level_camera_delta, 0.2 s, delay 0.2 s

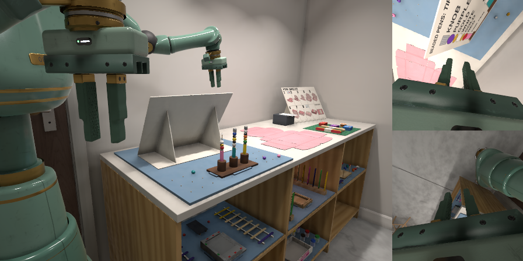R -118 68 287, 0 100 0, -98 0 20, 26. L 93 32 1102, 12 98 15, -79 0 62, 23. Base. Camera 1142, 0 23 97, 100 0 0

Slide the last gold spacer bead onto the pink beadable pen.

R500500500 L454563541500500500500 B500500500
